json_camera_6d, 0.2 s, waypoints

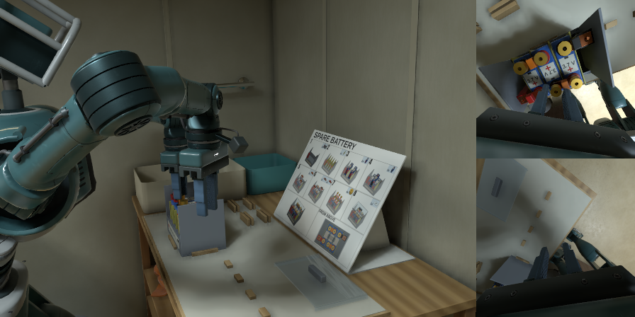R -61 94 859, 3 97 23, -43 22 -88, 28. L -156 92 1188, 4 97 24, -29 24 -93, 27. Base. Camera 1289, -5 -97 -23
{"right": {"position": [-0.061, 0.094, 0.859], "rotation": [0.903, 0.075, -0.423, -0.428, 0.221, -0.876], "gripper": 0.028}, "left": {"position": [-0.156, 0.092, 1.188], "rotation": [0.957, 0.031, -0.289, -0.288, 0.238, -0.928], "gripper": 0.027}, "base": [0.000, 0.000, 0.000]}

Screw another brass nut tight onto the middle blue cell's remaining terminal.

{"right": {"position": [-0.061, 0.094, 0.859], "rotation": [0.900, 0.072, -0.430, -0.434, 0.222, -0.873], "gripper": 0.028}, "left": {"position": [-0.156, 0.092, 1.187], "rotation": [0.946, 0.036, -0.323, -0.322, 0.237, -0.916], "gripper": 0.028}, "base": [0.000, 0.000, 0.000]}
